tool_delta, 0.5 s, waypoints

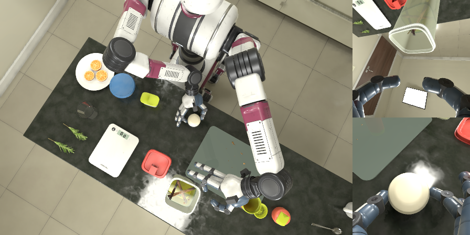R 82 1143 164, 7 71 -70, -98 -7 -17, 60, tips 0 -43 144, 23 79 145, 0 35 146, -23 79 145. L 101 800 -137, -67 69 -26, 52 19 -83, 30, tips 0 25 129, 23 -103 129, 0 -23 131, -23 -103 129. Camera 1192, 0 99 15, 100 0 0

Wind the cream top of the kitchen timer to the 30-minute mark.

R502501501524503477513t500497500i500519488m500509500r500519488 L500500500500501499501t500500500i500500501m500500500r500500501
